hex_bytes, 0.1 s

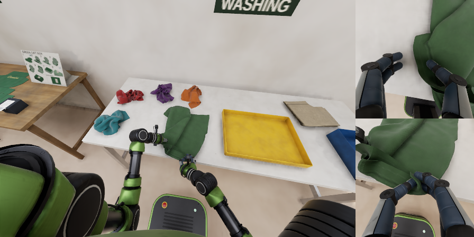R 55 750 277, -1 61 79, 99 -9 8, 0, tips 0 -1 143, 12 7 148, -12 12 143. L -130 759 403, 0 91 41, 100 4 -8, 49, tips 0 34 146, 12 -33 147, -12 -33 147. Base. Head 8 52. Camera 790, 0 79 62, 100 0 0

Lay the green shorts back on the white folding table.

800800800800800800FFF8008008008008008008008008008427FB7B78008008009A3800800800800800800800800800800800800800800
